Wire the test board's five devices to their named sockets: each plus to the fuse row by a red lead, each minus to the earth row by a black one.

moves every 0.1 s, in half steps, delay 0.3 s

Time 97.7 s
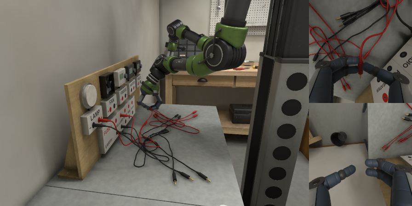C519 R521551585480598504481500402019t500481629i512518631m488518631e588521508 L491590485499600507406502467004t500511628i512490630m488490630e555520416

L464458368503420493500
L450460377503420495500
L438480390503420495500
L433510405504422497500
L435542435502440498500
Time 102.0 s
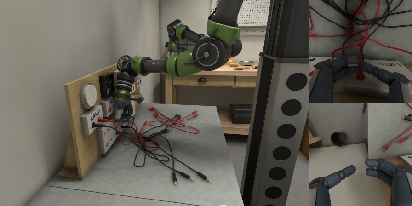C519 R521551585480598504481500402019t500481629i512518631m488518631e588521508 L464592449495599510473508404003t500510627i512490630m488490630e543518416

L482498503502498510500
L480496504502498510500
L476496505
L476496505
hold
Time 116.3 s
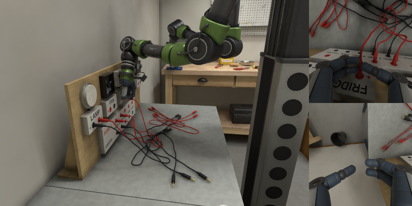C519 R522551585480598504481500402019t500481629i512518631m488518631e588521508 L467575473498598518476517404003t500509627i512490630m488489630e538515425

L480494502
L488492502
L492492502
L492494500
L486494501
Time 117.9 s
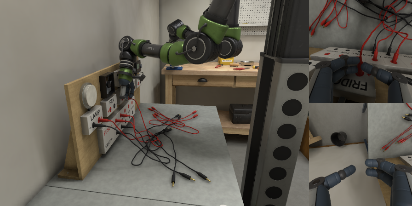C519 R522551585480598504481500402019t500481629i512518631m488518631e588521508 L466574474498598518476517404003t500509627i512490630m488489631e537515425

R483534379499554496500 L504494497t500502500i500498500m500497500
R485540360499562496500 L508480490t500503499i500496499m500496499
R488540352500564498500 L513460483t500506500i500494499m500494499
R489544345500556510500 L519442460498500502500t500506501i500494500
R490544343501546526500 L520430435t500504502i500496501m500497500
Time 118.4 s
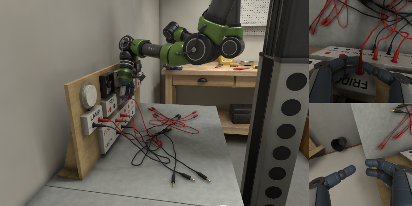C519 R518557567484598508455500411019t500481629i512518631m488518631e594520507 L465573474497598518476517404009t500512627i512487630m488486631e538515425

R490546341495540540500 L518424403499500506500m500499500
R492546343487540547500 L517424379498502511500t500501501
R491544349473548548500 L514426363496502513500
R491544357462556544500 L513428357494500511500
R491540367453562533500 L511428357494498509500t500501500
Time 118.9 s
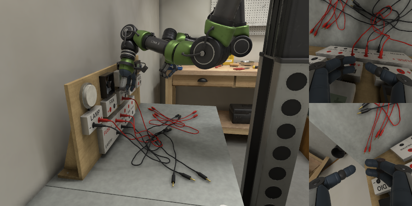C519 R515566536471595515428489431019t500481629i512518631m488518631e605519511 L469560460494598518476516404019t500518629i512482630m488482630e545518417

R489538378449568520500 L511430355493498507500
R490534384447570508500 L511430355493496505500
R488532386447572498500 L511430355493496503500
R486532385451574489500 L511428355492494502500
R485532381455574478500 L511430355494494501500
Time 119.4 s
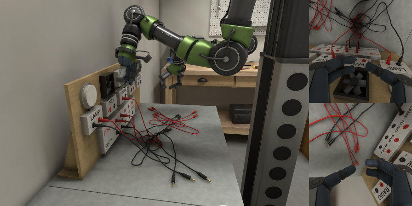C519 R513574510455589506413458474019t500481629i512518631m488518631e608518516 L471546431487598515475511404020t500519629i512482630m488482630e555521407

R482536373463572466500 L513432355494494501500
R481542367471568455500 L512440353494496503500
R480558374483556444500 L514470353493496505500
R480574388495546440500 L514504353493496505500
R487584421500536447500 L518546360493496505500
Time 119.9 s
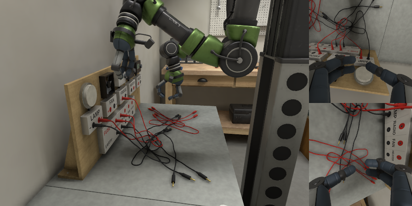C519 R510581486471596501409472531019t500481629i512518631m488518631e593521514 L473532402485598511479508403020t500519629i512482630m488482630e558521404

R493582454501528461500 L520576370493498505500
R499558482500518478500 L522594382493498507500
R501530496498510490500 L522598394
L519588411495498507500
L514574426
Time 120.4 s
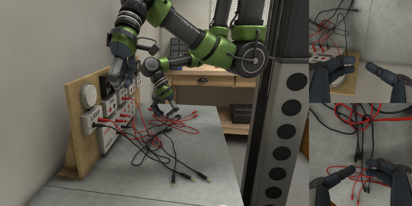C519 R508597471504600503416502554019t500481629i512518631m488518631e570520507 L475540373482598507480503402020t500519629i512482630m488482630e566521404

R500500500 L509550451497498505500
hold
hold
hold
hold
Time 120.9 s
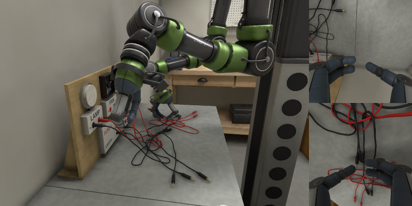C519 R508598470506600503417503556019t500481629i512518631m488518631e569520506 L478553359478598505481501402020t500519629i512482630m488482630e570521406

hold
hold
hold
L503498504
hold
L503498504
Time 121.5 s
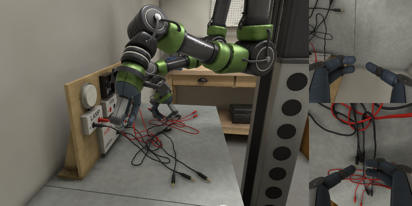C519 R508598470505600502417503556019t500481629i512518631m488518631e569520506 L478554359478597504481500402020t500519629i512482630m488482630e570521407

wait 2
R507514515503502504500
R514528530506502509500
R521546547509504513500
R525554554511504516500
R522558551509504515500
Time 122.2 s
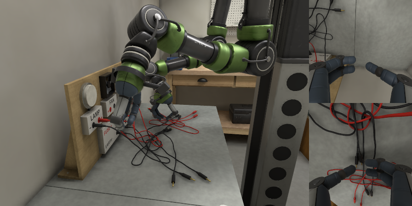C519 R509600472504600504417501556019t500481629i512518631m488518631e570520507 L478554359478597505481500402020t500519629i512482630m488482630e571521407

R517558537508504511500
R510548522
R506538509503502504500
R504522497500504502500
R504512491500510502500
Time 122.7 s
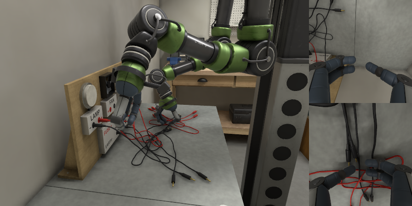C519 R512611481496599510419491558019t500481629i512518631m488518631e576521509 L478554360478597504481500402020t500519629i512482630m488482630e570521407

R505504483500514502500
R508500480500514500500
R510500476500516500500t500498501
R511500471500516500500
R513500471500516500500
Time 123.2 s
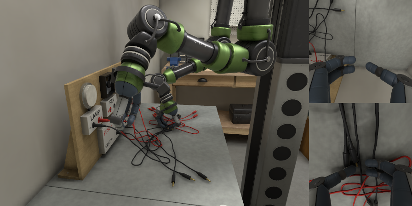C519 R512614479496599510423490563018t500482629i512518631m488518631e576521509 L478554360478597504481500402020t500519629i512482630m488482630e570521407

R515500471498514500500
R515502473495516497500t500498502
R515502473493516493500t500497502
R518502476490516490500
R516502479488514490500
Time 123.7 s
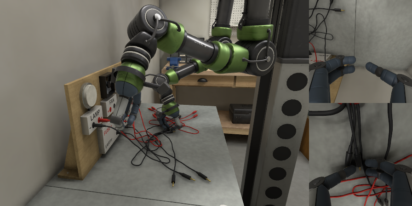C519 R515614473497599510430491571019t500482629i512518631m488518631e577521509 L478554360478597504481500402020t500519629i512482630m488482630e570521407

R513502485491510494500
R509502492t500497502
R506502497498502498500t500497502
hold
hold
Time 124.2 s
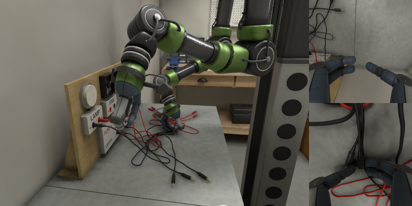C519 R517614469503600504437499577019t500481629i512518631m488518631e577521509 L478554360478597504481500402020t500519629i512482630m488482630e570521407

R502502502
Rt500496502m500500499
R502502500t500487501i500508500m500509499
R506502499t500481501i500512500m500515499
R507502497t500481500m500511500
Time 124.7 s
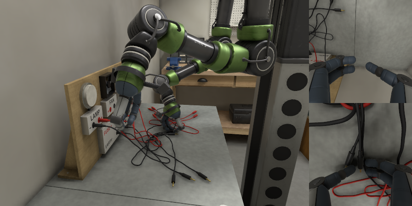C519 R517614469504600503437500577020t500481629i512518631m488518631e576521509 L478554360478597504481500402020t500519629i512482630m488482630e570521407

R507500497t500486500
R507500495m500501501
R507500495
R507498495t500498500
R507498495t500499501m500499500
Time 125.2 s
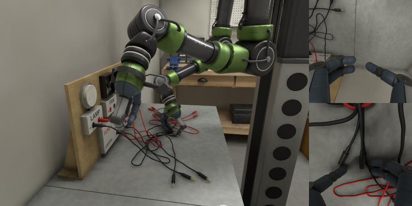C519 R518614469504600503437500577050t500463629i512529631m488531630e577521509 L478554360478597504481500402020t500519629i512482630m488482630e570521407

Rt500500501
Rt500502501
Rt500503500
R502500500t500504500
Rt500504500
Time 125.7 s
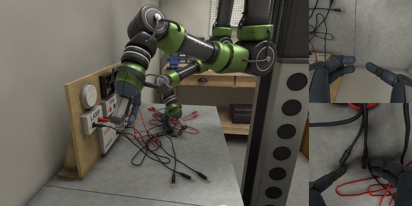C519 R519614468504600503437500577050t500463630i512530631m488530631e577521509 L478554359478597504481500402020t500519629i512482630m488482630e570521407

Rt500504500
hold
Rt500503499
R502500502
hold
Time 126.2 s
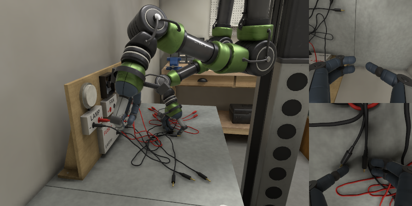C519 R519614467504600503437500577045t500468630i512530631m488530631e577521509 L478554359478597504481500402020t500519629i512482630m488482630e570521407

R502500502t500499500
hold
hold
hold
R500500502t500501501i500499500m500499500
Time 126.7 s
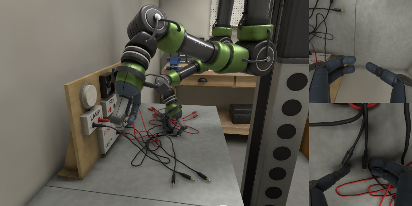C519 R519614468504600504437500577044t500469629i512530631m488530631e577521509 L478554359478597504481500402020t500519629i512482630m488482630e570521407

R496498503498502502500t500509501i500490500m500490500
R491498504495504507500t500502499i500498499m500498499
R486498503494506509500t500510495i500492497m500492497
R484498503494508509500t500517490i500487494m500486494
R484498501494508509500t500522488i500483493m500483493
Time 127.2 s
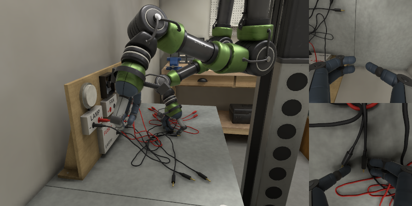C519 R518614468503600503437500578034t500474630i512524631m488525631e578521509 L478554359478597505481500402020t500519629i512482630m488482630e570521407

R485498499494508509500t500497504i500501502m500500502
R487500496494508509500t500495506i500502503m500502503
R489500494494508509500t500490509i500506505m500505505
R489502494492508510500i500502502
R491502494492506510500t500498502m500502502
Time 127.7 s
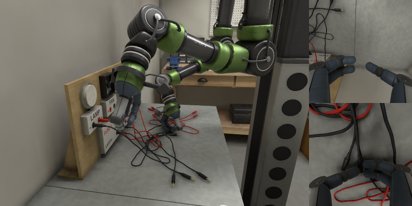C519 R515614468497600498442500581015t500484626i512516628m488516628e579521510 L478554360478597504481500402020t500519629i512482630m488482630e570521407

R493504495
R497504496
Rm500502502
hold
hold
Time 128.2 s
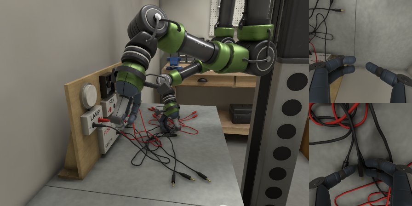C519 R513614467491599494445500583019t500481630i512518630m488517629e581521511 L478554360478597504481500402020t500519629i512482630m488482630e570521407

Rt500499500m500503503
hold
hold
hold
Rm500503503
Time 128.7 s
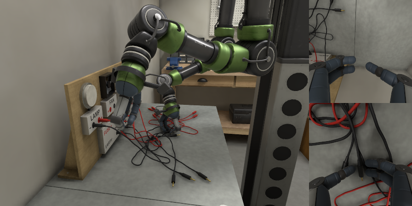C519 R513614466491599494445500583020t500481629i512518630m488517629e581521511 L478554360478597504481500402020t500519629i512482630m488482630e570521407

Rm500503504
Rm500504504
Rt500505500i500495500m500497502
R500502498m500496501
Rt500505500m500496501
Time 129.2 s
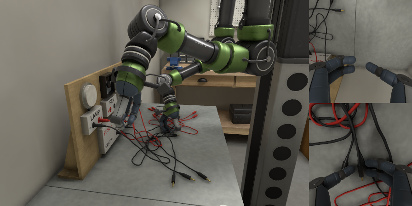C519 R513614466491599494445500584020t500480629i512518630m488517630e581521511 L478554360478597504481500402020t500519629i512482630m488482630e570521407

Rt500505500i500495500m500501501
Rt500505500i500495500
Rt500505500
Rt500503498i500498499m500498500
Rt500507495i500495497m500494499
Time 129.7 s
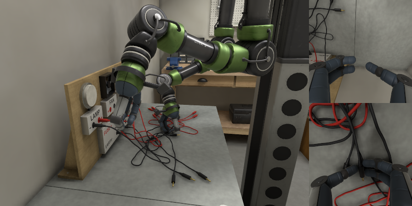C519 R513614466491599494445500583009t500487630i512512631m488515630e581521511 L478554360478597504481500402020t500519629i512482630m488482630e570521407

Rt500510492i500491495m500491497
Rt500510493m500491497
hold
Rt500509495
hold
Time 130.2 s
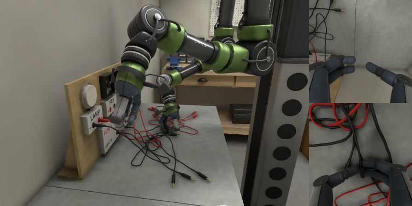C519 R513614466491599494445500583005t500490628i512511630m488514629e581521511 L478554360478597504481500402020t500519629i512482630m488482630e570521407

R504500499
R504498501
R504492501
R502484502
R502472502500494500500t500507496i500493497m500494498
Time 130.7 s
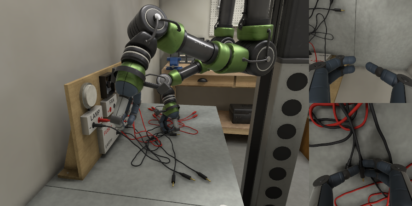C519 R513614466491599494445500583005t500490628i512511630m488514629e581521511 L478554360478597504481500402020t500519629i512482630m488482630e570521407

R503460504500486500500t500506497i500494497m500495498
R502452508500476500500
R498452513500468500500
R498462513500472500500
hold
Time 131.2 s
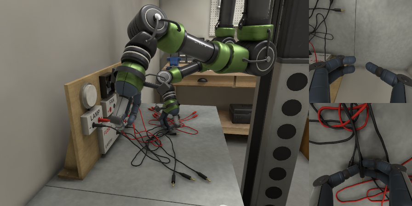C519 R513609467491599493440500580006t500490628i512511631m488514630e583521511 L478554359478597504481500402020t500519629i512482630m488482630e570521407

hold
hold
hold
hold
hold
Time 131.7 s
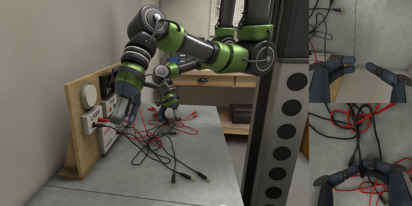C519 R512604468492599492430500572006t500490629i512511631m488514630e582521511 L478554359478597504481500402020t500519629i512482630m488482630e570521407

hold
hold
hold
hold
hold
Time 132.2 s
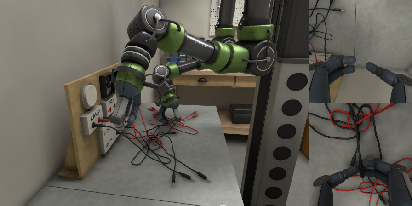C519 R512604468492599493430500572006t500490629i512511631m488514630e582521511 L478554360478597504481500402020t500519629i512482630m488482630e570521407

hold
hold
hold
R500498502500498500500
R497498505502490502500
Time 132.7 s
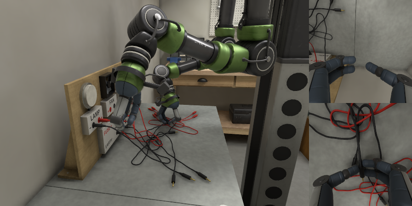C519 R512604468492599493430500572006t500490629i512511631m488514630e582521511 L478554360478597504481500402020t500519629i512482630m488482630e570521407

R494496511505478503500
R490492520509464504500
R487490529512450508500
R481486536516436511500
R475486541517424515500
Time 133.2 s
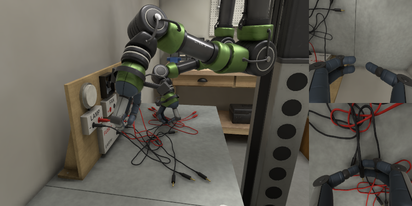C519 R511603469492599494424498565006t500490629i512511631m488514630e580521511 L478554360478597504481500402020t500519629i512482630m488482630e570521407

R469484543518418517500
R465484541516414517500
R461484538512414520500
R455486533510414522500t500507495i500493496m500494497
R452488526507414523500t500506496i500494497m500495498
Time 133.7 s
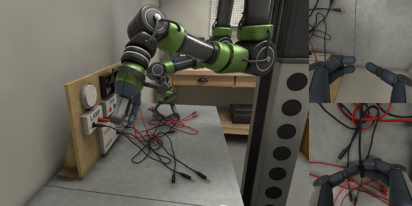C519 R506601477483599498403484518006t500490629i512511631m488514630e577521509 L478554359478597504481500402020t500519629i512482630m488482630e570521407

R448492518505414524500t500507496i500493497m500494498
R447494508501412524500t500506497i500494497m500495498
R447498502499412525500
R448504494495412525500
R449508489492414524500
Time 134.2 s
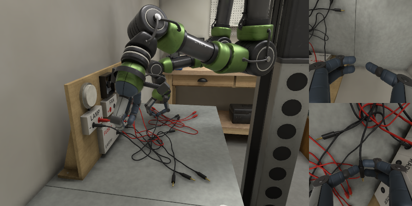C519 R495599482471595488414469460006t500490628i512511631m488514630e576521509 L478554359478597504481500402020t500519629i512482630m488482630e570521407

R448514486488414523500t500507496
R450518485488414521500t500508495i500492496m500494497
R453520487487424517500t500509494i500492495m500493496
R455522490488436512500i500491495
R460524491491458508500m500493497
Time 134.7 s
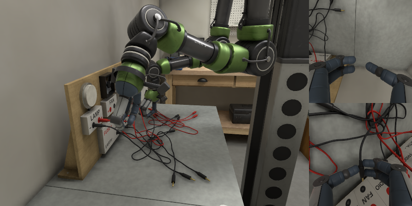C519 R484601479471588463457454422006t500490628i512511631m488514630e573520509 L478554359478597504481500402020t500519629i512482630m488482630e570521407

R464522491t500507496i500493496m500494498
R476516492t500508495i500492496m500493497
Rt500506497i500494497m500495498
hold
hold
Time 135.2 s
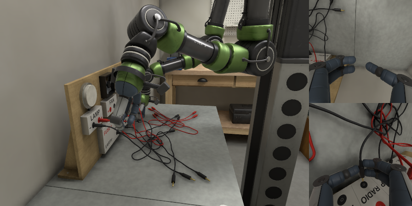C519 R476605477479584451484447416005t500490628i512511631m488514630e564519507 L478554360478597504481500402020t500519629i512482630m488482630e571521407

hold
R498498502
R494496503498502502500
R491494506
R491494506498504502500
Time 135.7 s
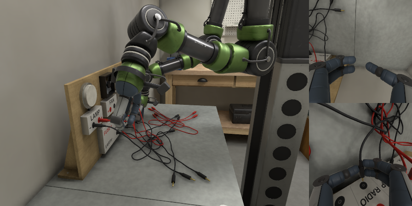C519 R475606477478584451484447416006t500490628i512511631m488514630e563519507 L478554360478597504481500402020t500519629i512482630m488482630e571521407

R489494504
R488498502500502500500
R488500500
R490502500
R492504500
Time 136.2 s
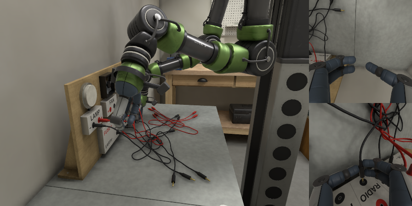C519 R473605477477584451483447417006t500490628i512511631m488514630e562518507 L478554359478597504481500402020t500519629i512482630m488482630e571521407

R494504501
R494504501
R492500502
R492498502
R492498502
